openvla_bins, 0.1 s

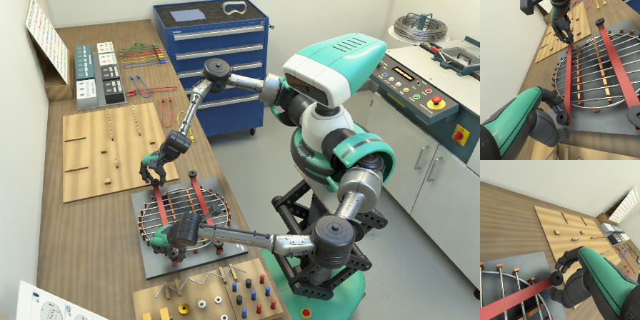R -290 72 1346, -2 78 62, -87 -32 37, 36, tips 15 21 124, 25 73 125, 6 72 125, -10 42 58, -22 41 53. L -185 262 1107, -1 78 62, 73 43 -53, 36, tips 16 -22 124, 24 -73 125, 6 -73 125, -10 -41 59, -22 -41 52. Base. Camera 965, 1 -78 -63

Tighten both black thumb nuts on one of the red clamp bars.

128 128 129 129 101 106 105 128 128 128 128 128 128 128 129 129 128 128 128 128 128 128 128 128 129 129 102 107 104 128 128 128 128 128 128 128 128 128 128 128 128 128 128 128 128 128 128
